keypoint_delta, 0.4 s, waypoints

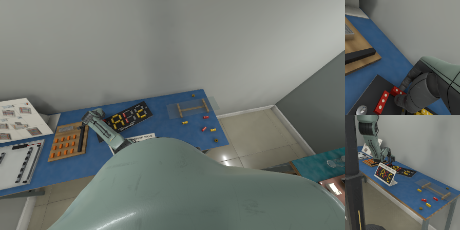R -570 823 440, -1 100 3, -51 -4 86, 1, tips 20 41 149, 21 70 150, 8 53 80, -13 50 71. Base. Camera 863, 0 86 51, 100 0 0

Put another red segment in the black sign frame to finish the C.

R501502500497500504502501496t501506498i501495499m500500500r500499501 B500500500
